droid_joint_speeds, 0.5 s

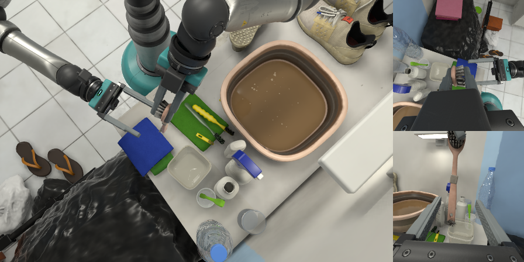R joints 49 41 -77 106 -126 -9 2, 445 81 244, 44 89 5, 90 -44 0, 71. L joints 92 55 -65 109 90 -84 30, 463 143 377, 43 -33 -84, -44 -89 12, 21. Torso joints 208. Camera 629 222 963, -22 -1 -98, -7 100 0

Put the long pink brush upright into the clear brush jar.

[0.31, 0.17, -0.30, -0.11, -0.24, -0.27, 0.47, 0.03, 0.00, 0.00, 0.00, 0.00, 0.00, 0.00, 0.00, 0.80, -0.001]
